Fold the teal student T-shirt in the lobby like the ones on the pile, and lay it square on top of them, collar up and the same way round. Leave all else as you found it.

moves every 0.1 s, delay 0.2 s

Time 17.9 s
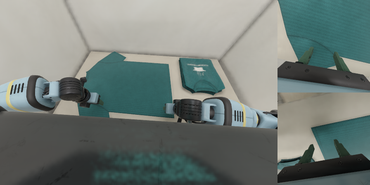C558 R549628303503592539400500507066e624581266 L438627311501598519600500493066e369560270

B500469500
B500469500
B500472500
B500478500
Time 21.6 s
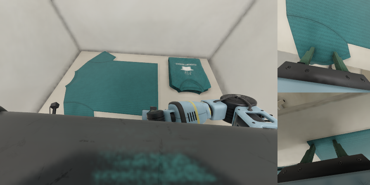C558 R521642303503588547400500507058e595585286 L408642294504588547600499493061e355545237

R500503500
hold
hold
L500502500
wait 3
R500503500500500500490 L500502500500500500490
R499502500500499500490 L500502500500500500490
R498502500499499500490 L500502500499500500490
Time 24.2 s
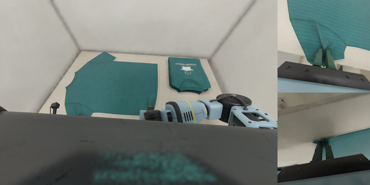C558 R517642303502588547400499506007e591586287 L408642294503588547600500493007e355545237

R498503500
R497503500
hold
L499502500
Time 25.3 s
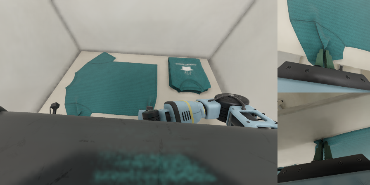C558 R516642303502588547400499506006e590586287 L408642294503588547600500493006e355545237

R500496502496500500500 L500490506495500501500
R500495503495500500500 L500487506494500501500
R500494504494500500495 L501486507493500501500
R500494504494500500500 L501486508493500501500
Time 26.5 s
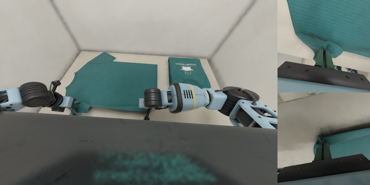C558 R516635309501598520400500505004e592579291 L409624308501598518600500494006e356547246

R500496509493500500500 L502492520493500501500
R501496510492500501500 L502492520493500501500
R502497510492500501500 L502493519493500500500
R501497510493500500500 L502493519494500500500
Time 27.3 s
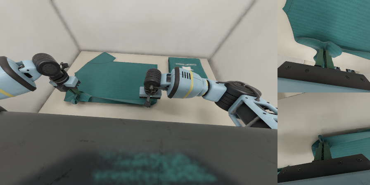C558 R517632317500600498400500505004e590575294 L410618325500600497600500494006e364555266

R500499506496500500500 L501498513496500500500
R501499506497500500500 L501500510497500501500
R501499504498500500500 L500500506
L500500502500500500500
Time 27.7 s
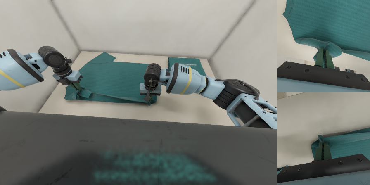C558 R517631320499600492400500505004e588574294 L411617330499600491600500494006e367555272

hold
hold
hold
R500501500
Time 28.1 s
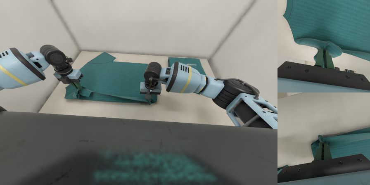C558 R517631320499600491400500505004e588574295 L411617331499600491600500494006e368556273

hold
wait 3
R500500498 L500500498 B501500500
R500500496 L500500496 B503500500
R500500495 L500500495 B505500500
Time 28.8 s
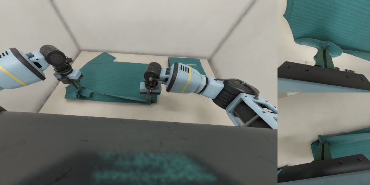C558 R517631320499600491400500505004e588574295 L411617331499600491600500494006e367555272

R500500494 L500500494499500500500 B507500500
R500501493 L499500492 B509500500
R500501491 L499501491 B510500500
R499500489 L499501490 B511500500
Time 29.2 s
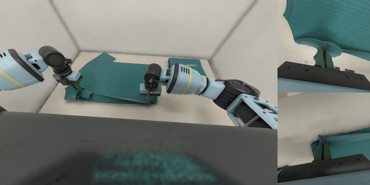C558 R517631317499600492400500505004e589575294 L411617328499600490600500494006e366555271

R499500487 L499500488 B512500500
R499500487 L499499486 B514500500
R499500486 L499500485 B515500500
R499500485 L499500486 B515500500
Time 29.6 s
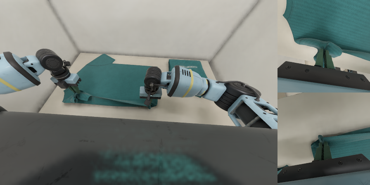C558 R517631312499600492400500505004e590576293 L410617322499600491600500494006e364554267

R499501484 L499500485 B515500500
R499500484 L499500484 B516500500
R499500484 L499500484 B516500500
R499500485 L499500485 B516500500
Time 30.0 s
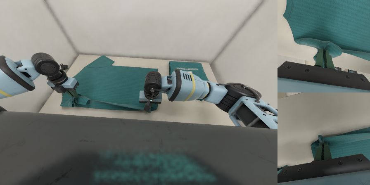C558 R516631305499600492400500505004e591577292 L410617316499600491600500494006e361553262

R499500485 L499500485 B515500500
R499500486 L499500486 B515500500
R499500486 L499500486 B514500500
R499500487 L499500487 B513500500
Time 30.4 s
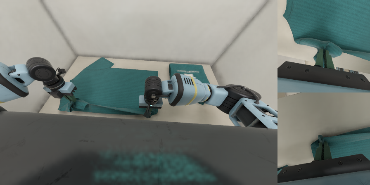C558 R516631298499600492400500505004e592578291 L409617309499600490600500494006e359551257

R499500488 L499500489 B512500500
R500500490 L499500490 B510500500
R500500491 L499500491 B509500500
R500500492 L499500492 B508500500
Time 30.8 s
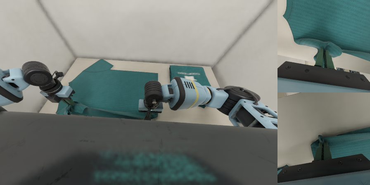C558 R515631293499600491400500505004e592579290 L409617304499600490600500494006e358549253

R499500495 L500500494 B506500500
R500500497 L500500496 B504500500
R500500497
hold
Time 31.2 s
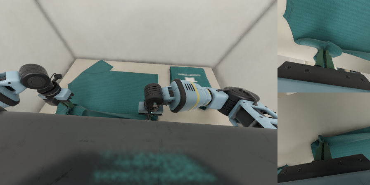C558 R515631291499600491400500505004e592580290 L409617301499600490600500494006e357548251

hold
hold
hold
hold
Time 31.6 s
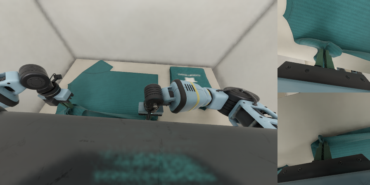C558 R515631290499600491400500505004e592580290 L409617301499600490600500494006e357548251

hold
R500500502498500500500 L500500504498500500500
R500500504496500500500 L501500509496500500500
R501500506495500500500 L501501512495500500500
R501500506494500501500 L501501514495500501500
R501500506493500501500 L501501514494500501500
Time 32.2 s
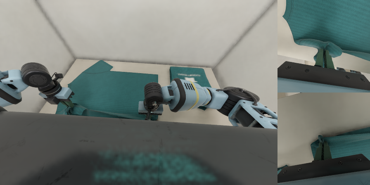C558 R515631292499599487400500505004e592580290 L409617304500599486600500494006e359550255

R500500507493500501500 L501502514494500501500
R500500508492500500500 L501503516493500501500
R501501508492500500500 L502503517493500500500
R501501508491501500500 L502504518493500500500
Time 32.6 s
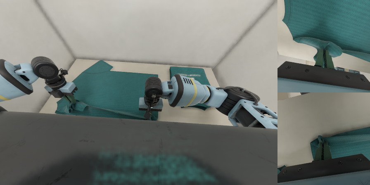C558 R515631295498597477400499505004e591579291 L409618310498597477600500494006e363555264

R502500508491501501500 L502504518492500501500
R502501508491500501500 L502506518492501501500
R501502508491500501500 L502508519493500501500
R500502508490500500500 L501510518494500501500
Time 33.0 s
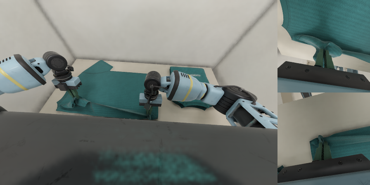C558 R516631298497593464400499506004e589580291 L411620318498594466600500494006e370559275

R501503508490500500500 L501511517494500501500
R502505507491500501500 L501513517494500501500
R502506507491500501500 L501514516494500500500
R502506507491500500500 L501514514495500500500
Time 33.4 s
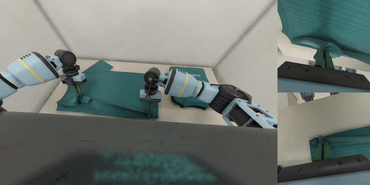C558 R516633302496587450400500507004e586580292 L411624326497590456600500494006e378563284

R501505507492500500500 L501513513496500501500
R501505506493499500500 L501513511496500501500
R501506506493499500500e488497504 L501512510496500501500
R501506505493500500500e489496505 L501512509497501501500
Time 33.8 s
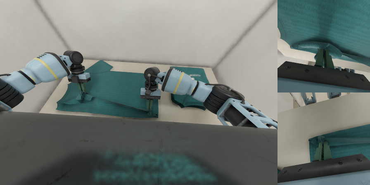C558 R517635305496579439400500507004e580581293 L412630332497586449600500494006e386567291

R500505505494500500500e489497504 L500512508497501500500
R501505504495500500500e490499502 L500511506497500500500
R500504503496500501500 L500509505
L500506503
